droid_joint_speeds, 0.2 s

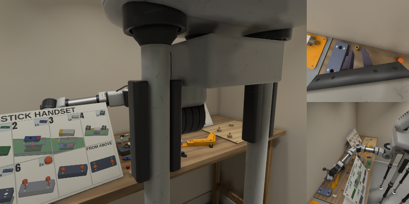R joints 5 93 -95 82 -123 62 62, 849 414 79, 60 30 -74, 44 -90 0, 24. Torso joints 618. Base. Camera -144 291 379, 87 -46 -17, -47 -88 -3

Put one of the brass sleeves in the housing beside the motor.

[-0.17, -0.10, -0.04, -0.36, 0.00, -0.14, -0.14, 0.78, 0.000, 0.000, 0.000, 0.00]
